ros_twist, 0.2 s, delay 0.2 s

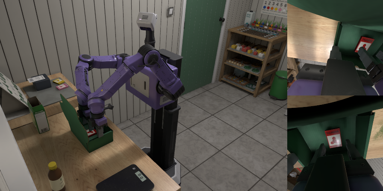R 508 19 67, 0 0 -100, 1 -100 0, 68. L 502 154 88, 0 0 -100, 2 -100 0, 0. Base. Camera 903 1035 904, -53 -67 -52, -79 61 1

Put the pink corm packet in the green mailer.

right_twist: {linear: {x: -0.060, y: -0.306, z: 0.057}, angular: {x: 0.00, y: -0.02, z: 0.04}}
right_gripper: {position: 0.068}
left_twist: {linear: {x: 0.000, y: 0.000, z: 0.000}, angular: {x: 0.00, y: 0.00, z: 0.00}}
left_gripper: {position: 0.000}
cmd_vel: {linear: {x: 0.000, y: 0.000}, angular: {z: 0.00}}
